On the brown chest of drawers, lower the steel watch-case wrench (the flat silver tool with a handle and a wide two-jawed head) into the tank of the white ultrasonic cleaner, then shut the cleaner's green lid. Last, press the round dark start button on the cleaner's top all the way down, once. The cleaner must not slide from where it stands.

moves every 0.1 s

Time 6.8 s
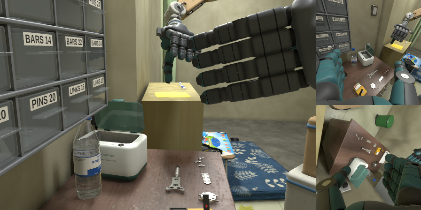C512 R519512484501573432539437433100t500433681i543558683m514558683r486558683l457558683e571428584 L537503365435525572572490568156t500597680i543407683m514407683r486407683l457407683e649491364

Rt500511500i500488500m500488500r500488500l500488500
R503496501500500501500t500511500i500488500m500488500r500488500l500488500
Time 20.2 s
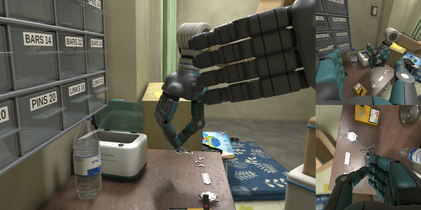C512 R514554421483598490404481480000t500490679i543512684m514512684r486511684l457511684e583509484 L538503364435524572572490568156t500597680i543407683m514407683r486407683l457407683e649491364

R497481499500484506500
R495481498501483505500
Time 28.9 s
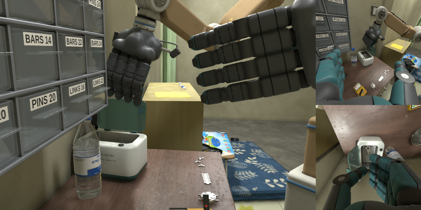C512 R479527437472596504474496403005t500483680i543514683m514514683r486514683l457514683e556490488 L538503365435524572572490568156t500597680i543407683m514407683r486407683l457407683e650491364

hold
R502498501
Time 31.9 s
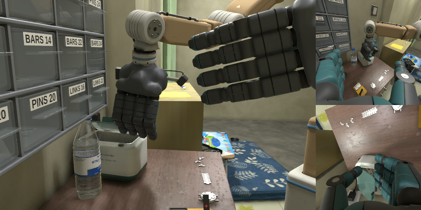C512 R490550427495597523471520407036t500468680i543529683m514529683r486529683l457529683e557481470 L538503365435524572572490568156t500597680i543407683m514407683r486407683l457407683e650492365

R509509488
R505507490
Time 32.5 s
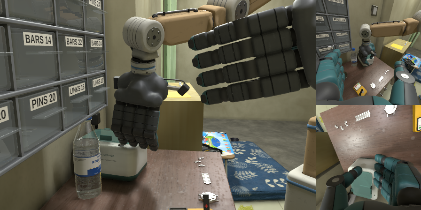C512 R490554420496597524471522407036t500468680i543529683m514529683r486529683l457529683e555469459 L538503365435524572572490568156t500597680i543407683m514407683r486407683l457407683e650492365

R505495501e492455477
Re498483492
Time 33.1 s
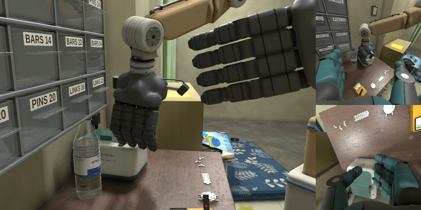C512 R490554419496597523471521407036t500468680i543529683m514529683r486529683l457529683e553455452 L538503365435524572572490568156t500597680i543407683m514407683r486407683l457407683e650492365

R505489505497504499500e501539522
R505482505494508498500
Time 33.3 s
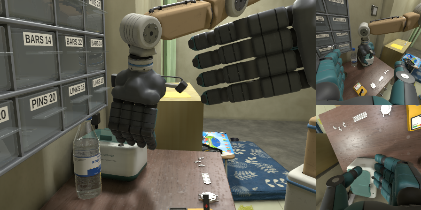C512 R489551419498598521467519407036t500468680i543529683m514529683r486529683l457529683e553461455 L538503364435524572572490568156t500597680i543407683m514407683r486407683l457407683e650492365

R506483508492513496500
R503486505490516495500
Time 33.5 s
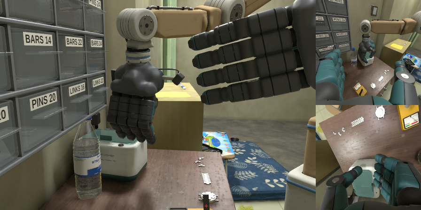C512 R489549419503599514458514410036t500468680i543529683m514529683r486529683l457529683e553470462 L538503365435524572572490568156t500597680i543407683m514407683r486407683l457407683e650492365

R501488502489518495500
R501491501488518494500
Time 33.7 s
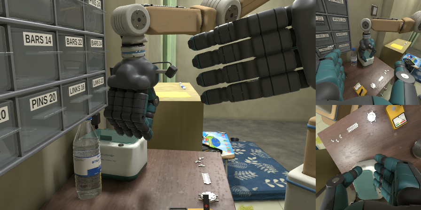C512 R489547419508600505447509416036t500468680i543529683m514529683r486529683l457529683e551470466 L538503365435524572572490568156t500597680i543407683m514407683r486407683l457407683e650492365

R501492501488519494500
R500492501488519494500
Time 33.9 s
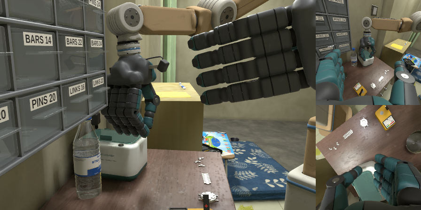C512 R488546418513599495436504424036t500468680i543529683m514529683r486529683l457529683e549470470 L537503364435524572572490568156t500597680i543407683m514407683r486407683l457407683e650492365

R500493501488519495500
R500492500488519495500
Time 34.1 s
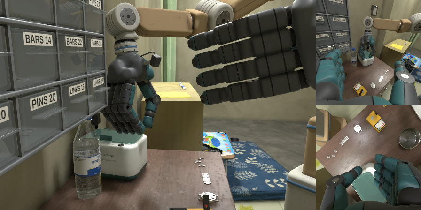C512 R487545418515598484425500433036t500468680i543529683m514529683r486529683l457529683e547472475 L537503365435524572572490568156t500597680i543407683m514407683r486407683l457407683e650492365

R500493500488519494500
R499494499488519494500
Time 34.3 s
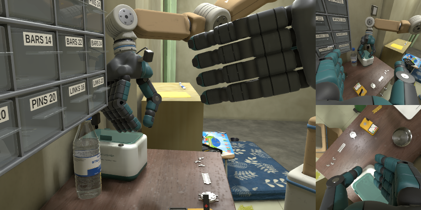C512 R486543417517595473416499445036t500468680i543529683m514529683r486529683l457529683e547475480 L537503365435524572572490568156t500597680i543407683m514407683r486407683l457407683e650492365

R499494499488519495500
R499494499488518495500
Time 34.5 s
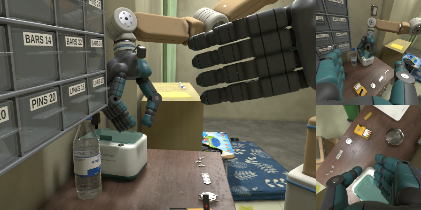C512 R486542417516591462409498458036t500468680i543529683m514529683r486529683l457529683e547478485 L537503365435524572572490568156t500597680i543407683m514407683r486407683l457407683e650492365

R500494499489517495500
R500495499490515496500
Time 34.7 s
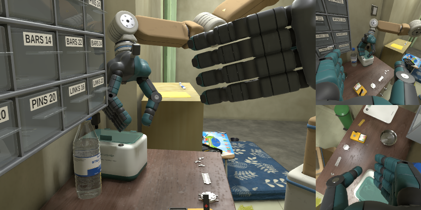C512 R485541416514588454405499469036t500468680i543529683m514529683r486529683l457529683e548481490 L537503365435525572572490568156t500597680i543407683m514407683r486407683l457407683e650492365

R501502499493510497500
R501509500496505498500
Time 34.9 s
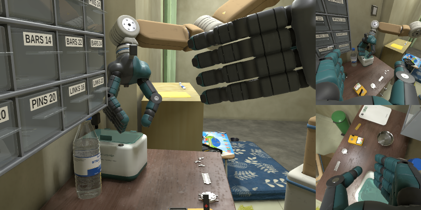C512 R485543416513585449403500476036t500468680i543529683m514529683r486529683l457529683e549484493 L537503365435525572572490568156t500597680i543407683m514407683r486407683l457407683e650492364

R502507500
hold
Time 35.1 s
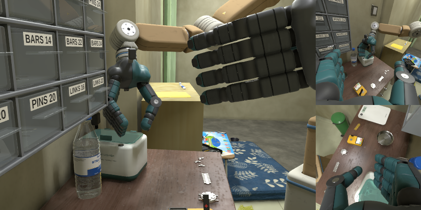C512 R485544416513584448403500476036t500468680i543529683m514529683r486529683l457529683e549484493 L537503365435525572572490568156t500597680i543407683m514407683r486407683l457407683e650491364

R503498500
hold
R503498501500501500500
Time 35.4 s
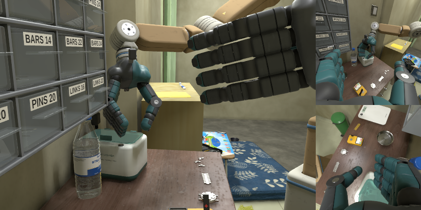C512 R485545416513584448403500476036t500468680i543529683m514529683r486529683l457529683e549484493 L537503365435525572572490568156t500597680i543407683m514407683r486407683l457407683e650492364

R503499499
R502501497
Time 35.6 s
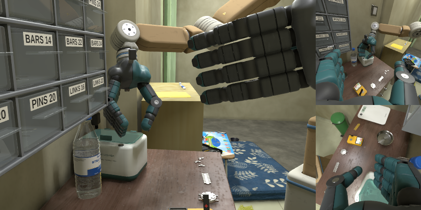C512 R485545416512584448403500477036t500468680i543529683m514529683r486529683l457529683e549484493 L537503365435525572572490568156t500597680i543407683m514407683r486407683l457407683e650492365

R502501496501500501500
R503502498
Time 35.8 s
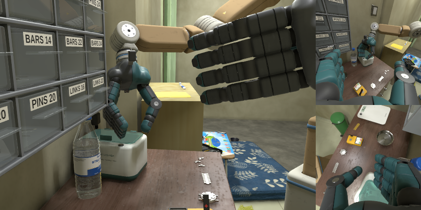C512 R485546415512585448403500477036t500468680i543529683m514529683r486529683l457529683e549484492 L537503365435525572572490568156t500597680i543407683m514407683r486407683l457407683e650492365

R503502499
R503503500
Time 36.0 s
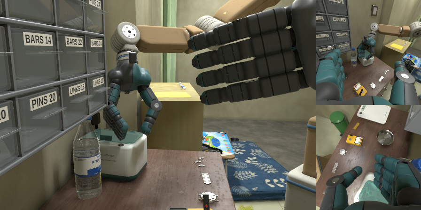C512 R485547415512585449403500477036t500468680i543529683m514529683r486529683l457529683e549484492 L537503365435524572572490568156t500597680i543407683m514407683r486407683l457407683e650492365

R503502500
R503502501
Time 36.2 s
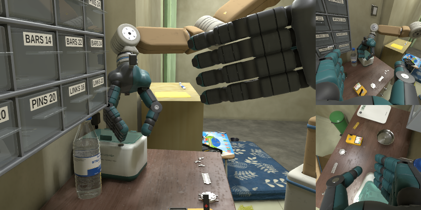C512 R485548414512585449403500477036t500468680i543529683m514529683r486529683l457529683e550484491 L537503365435525572572490568156t500597680i543407683m514407683r486407683l457407683e650492365

R502501501
hold
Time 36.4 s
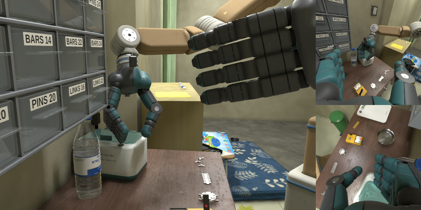C512 R485549415512585449403500477036t500468680i543529683m514529683r486529683l457529683e550484491 L537503365435525572572490568156t500597680i543407683m514407683r486407683l457407683e650492365

R502499500
hold
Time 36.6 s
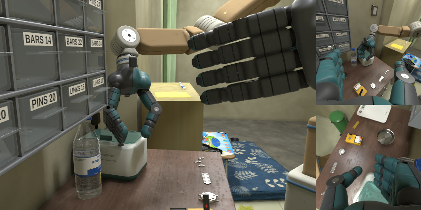C512 R485549415512585449403500477036t500468680i543529683m514529683r486529683l457529683e549484491 L537503365435525572572490568156t500597680i543407683m514407683r486407683l457407683e650492365

R503500501
R503500501
